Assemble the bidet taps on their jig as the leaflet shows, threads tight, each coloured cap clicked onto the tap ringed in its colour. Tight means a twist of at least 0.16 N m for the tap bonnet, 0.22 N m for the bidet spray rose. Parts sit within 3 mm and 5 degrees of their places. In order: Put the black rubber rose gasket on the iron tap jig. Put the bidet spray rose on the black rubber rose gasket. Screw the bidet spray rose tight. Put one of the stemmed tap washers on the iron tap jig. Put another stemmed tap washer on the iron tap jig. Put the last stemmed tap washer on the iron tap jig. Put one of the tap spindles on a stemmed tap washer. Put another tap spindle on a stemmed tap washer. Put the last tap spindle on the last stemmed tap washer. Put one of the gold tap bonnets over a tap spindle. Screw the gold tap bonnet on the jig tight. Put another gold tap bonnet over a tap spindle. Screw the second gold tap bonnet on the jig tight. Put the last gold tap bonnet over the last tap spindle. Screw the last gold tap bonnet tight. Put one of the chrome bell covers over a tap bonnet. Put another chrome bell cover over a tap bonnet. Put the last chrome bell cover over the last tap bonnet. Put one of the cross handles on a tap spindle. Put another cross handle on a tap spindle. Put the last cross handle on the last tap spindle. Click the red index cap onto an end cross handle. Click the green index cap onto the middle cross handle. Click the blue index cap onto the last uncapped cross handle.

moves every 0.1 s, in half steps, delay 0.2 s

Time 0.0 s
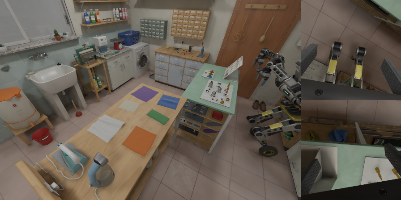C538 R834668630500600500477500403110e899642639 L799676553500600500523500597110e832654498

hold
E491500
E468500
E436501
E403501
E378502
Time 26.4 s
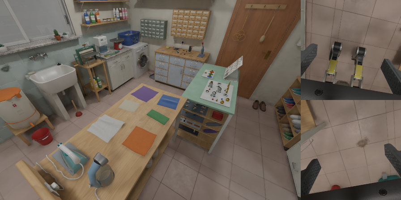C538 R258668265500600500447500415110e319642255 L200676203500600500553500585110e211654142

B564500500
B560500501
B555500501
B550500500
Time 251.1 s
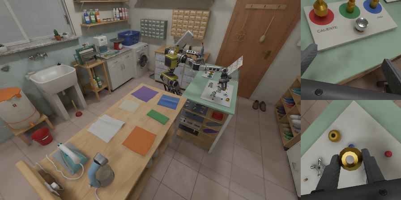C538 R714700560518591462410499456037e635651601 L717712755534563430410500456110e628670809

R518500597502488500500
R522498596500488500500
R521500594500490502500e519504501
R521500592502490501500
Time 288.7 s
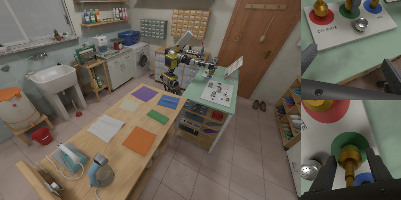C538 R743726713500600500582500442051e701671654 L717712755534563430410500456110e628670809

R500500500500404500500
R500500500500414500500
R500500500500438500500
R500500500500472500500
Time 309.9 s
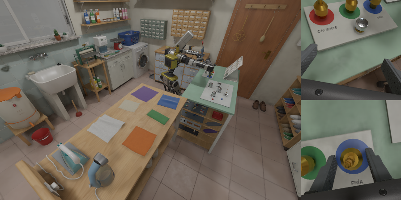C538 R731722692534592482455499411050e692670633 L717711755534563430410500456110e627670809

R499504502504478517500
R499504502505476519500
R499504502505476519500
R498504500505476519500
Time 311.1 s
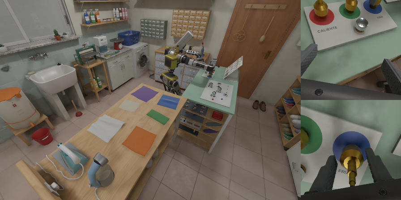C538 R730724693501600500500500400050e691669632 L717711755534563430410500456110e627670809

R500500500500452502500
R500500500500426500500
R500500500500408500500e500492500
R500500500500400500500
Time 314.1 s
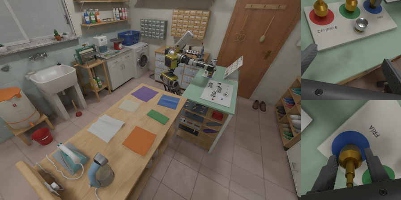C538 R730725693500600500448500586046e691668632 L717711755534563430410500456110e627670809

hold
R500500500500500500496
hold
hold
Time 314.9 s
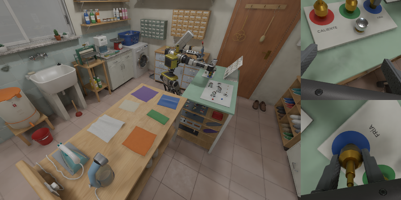C538 R730725693500600500451500587037e691668632 L717711755534563430410500456110e627670809

R498500500500596500500
R498502500500602500500
R499502502500602500500
R500502502500602500500e500494498
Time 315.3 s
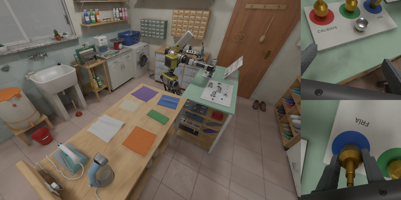C538 R730725693500600500516500599037e691669632 L717711755534563430410500456110e628670809

R500502502500602500500
R500502502500602500500
R500502502500602500500
R500502502500602498500
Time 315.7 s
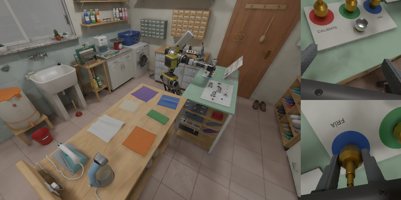C538 R730725692500600500574500567037e691668632 L717711755534563430410500456110e628670809

R500502502500602498500
R500502502500602500500
R500502502502602500500
R500502502500600498500
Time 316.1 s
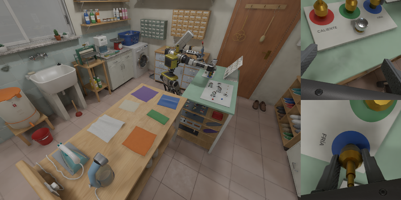C538 R730725692500600499600500496037e691669632 L717711755534563430410500456110e627670809

R502502501500602498500
R502502501500602498500e500496500
R502502501500602498500e500494498
R500502502500602498500
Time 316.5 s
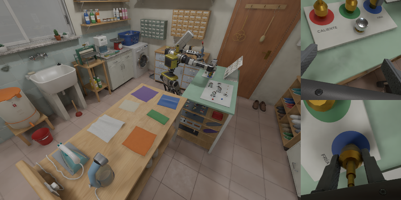C538 R730725692500600500569500428037e691669632 L717711755534563430410500456110e627670809

R500502502500602498500
R500502502500602498500
R500502502500602500500
R502504501500602500500
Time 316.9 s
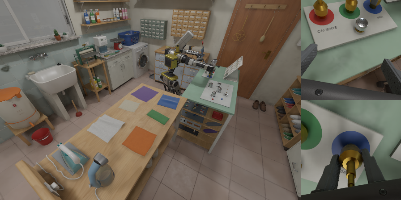C538 R730725693500600500490500401037e691669632 L717711755534563430410500456110e628670809

R502504501500602500500
R502504500500602500500
R502504500500602500500
R502502500500602500500
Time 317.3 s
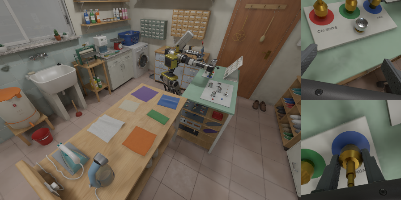C538 R730725693500600500423500436037e691670632 L716711755534563430410500456110e627670809

R500504500500590500500e500494498
R500504500500570500500
R500504500500544500500
R500504500500520500500
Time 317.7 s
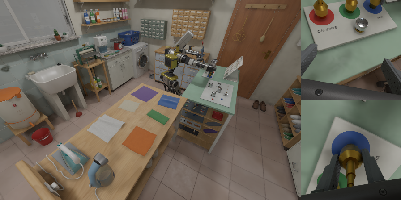C538 R730725693500600500400500500037e691669632 L717711755534563430410500456110e627670809

hold
hold
R500504500500498500514
hold
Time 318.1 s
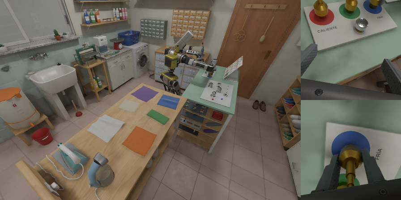C538 R730725693500600500401500515037e691669632 L717711755534563430410500456110e627670809

hold
hold
R500500500500494500500
R500500500500468500500
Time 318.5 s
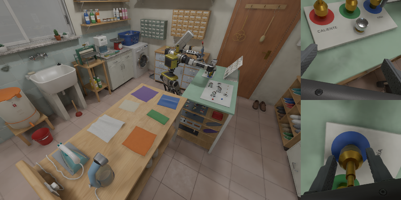C538 R730726693500600500401500514051e691669632 L717711755534563430410500456110e627670809

R498500500500438500500
R498498500500416500500
R500500500500402500500
R501500498500398500500
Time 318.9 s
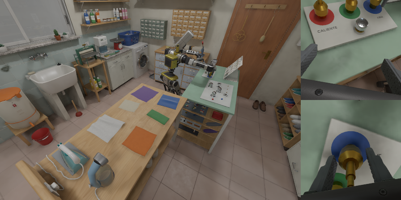C538 R730726693500600500400500490051e691669632 L717711755534563430410500456110e627670809

R501500498500398500500
R500500500500398500500
R500500500500398500500
R500498500500398500500
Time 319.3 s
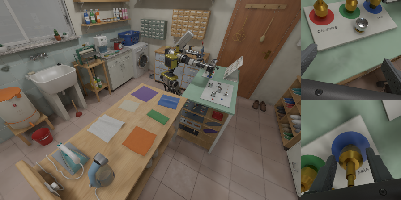C538 R730726692500600500442500419051e691670632 L717711755534563430410500456110e627670809

R500498500500398500500
R500500500500398500500e500492498
R500500500500398500500
R500500500500398500500
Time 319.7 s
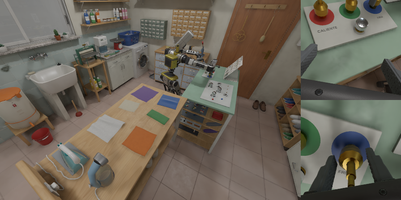C538 R730725693500600500505500400051e691670632 L717711755534563430410500456110e627670809

R500500500500398500500
R500500500500398500500
R500500500500398500500
R500500500500396500500
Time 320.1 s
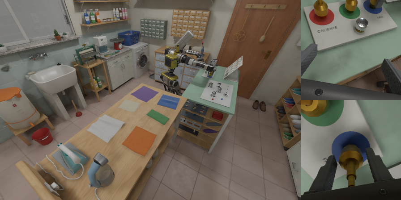C538 R730725693500600500580500440051e691669632 L717711755534563430410500456110e628670809

R500500500500396500500
R500500500500398500500
R500500500500398502500
R500500500500398502500
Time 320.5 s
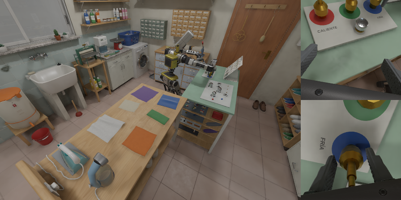C538 R730725693501600500599500514051e691669632 L717711755534563430410500456110e628670809

R500500500500398500500e500492498
R500500500500398500500
R500500500500398500500
R500500500500398500500
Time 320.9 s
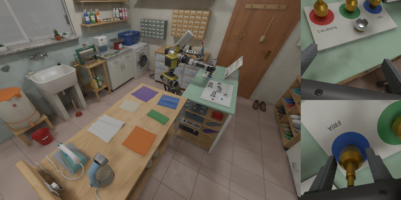C538 R730725693500600500569500573051e691669632 L717711755534563430410500456110e627670809

R500498502500400500500
R500498500500408500500
R500500500500422500500
R500500500500454500500
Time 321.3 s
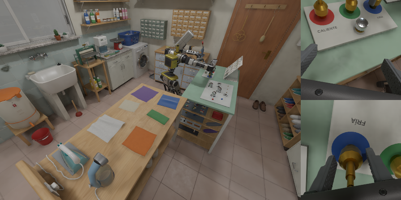C538 R730725693500600500490500600051e691668632 L717711755534563430410500456110e628670809

hold
hold
R500500500500502500496
hold
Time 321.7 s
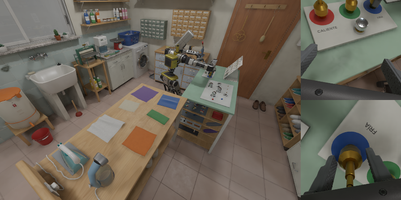C538 R730725693500600500463500593051e691668632 L717711755534563430410500456110e628670809

R500500500500500500496
hold
R500500500500500500496
hold
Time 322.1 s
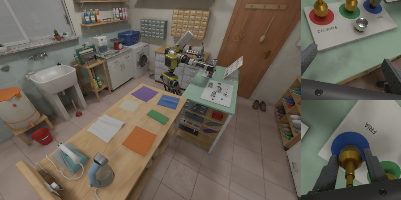C538 R730725693500600500463500593043e691668632 L717711755534563430410500456110e628670809

R500500500500500500496
hold
R500500502500500500496
hold
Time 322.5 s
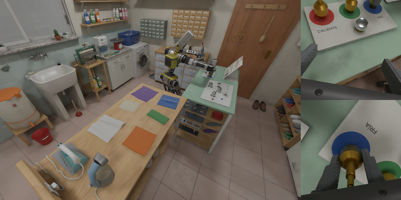C538 R730725693500600500463500593037e691668632 L717711755534563430410500456110e627670809

R500500502500504500500
R500500502500520500500
R500500502500542500500
R500500502500568500500
R500500502500590500500
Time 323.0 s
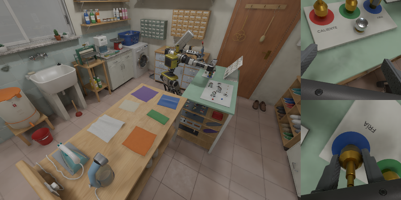C538 R730725693500600500478500598037e691669632 L717711755534563430410500456110e627670809

R500500502500598500500
R500502502500600500500e502494501
R500502502500600500500
R500502500500600500500
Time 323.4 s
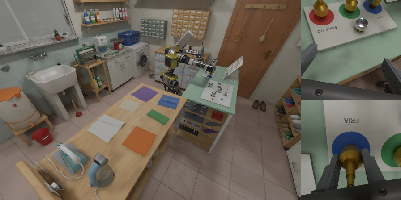C538 R730725693500600500546500589037e691668632 L717711755534563430410500456110e628670809

R500502500500600500500
R500502500500600500500
R500502502500598500500
R500502502500598500500
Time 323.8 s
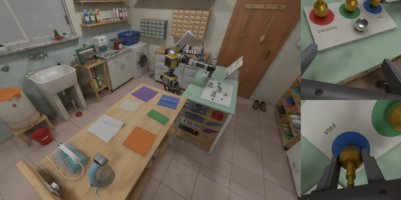C538 R730725693500600500594500533037e691669632 L717711755534563430410500456110e627670809

R500502502500600500500
R500502500500600500500
R500502500500598500500
R500502500500598500500
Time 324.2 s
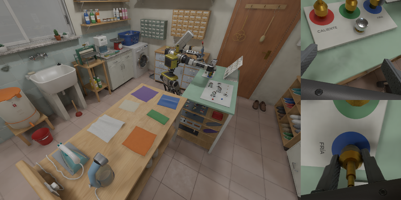C538 R730725693500600500592500460037e691669632 L717711755534563430410500456110e627670809

R500502500500598500500e500496500
R500502502500598500500e500494500
R500502502500600500500
R500502502500600500500
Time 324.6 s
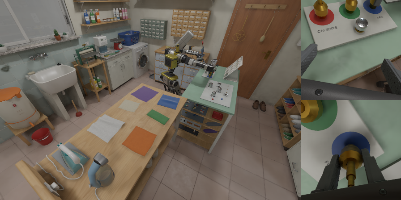C538 R730725693500600500549500413037e691669632 L717711755534563430410500456110e627670809

R500504502500598500500
R500504502500598500500
R500504502500598500500
R500504502500598500500
